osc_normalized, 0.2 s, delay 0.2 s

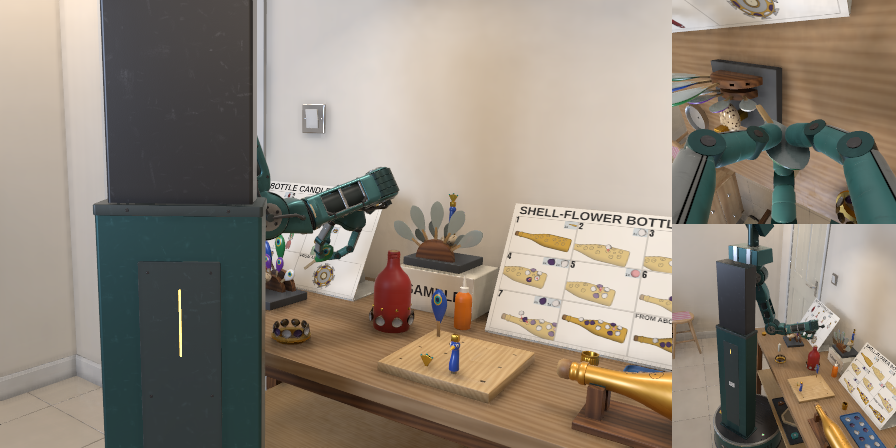R 352 -233 139, 31 39 -87, -88 -22 -42, 7, tips 0 -11 150, 9 5 150, -12 7 152. Base. Camera -1009 -168 424, 99 -6 -16, -6 -100 2

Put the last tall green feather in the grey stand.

[0.051, 0.040, -0.049, 0.007, -0.002, 0.008, 1.00, 0.000, -0.001, 0.010, 0.000, 0.000, 0.006, 0.000, 0.000, 0.000, 0.000, 0.000, 0.000]
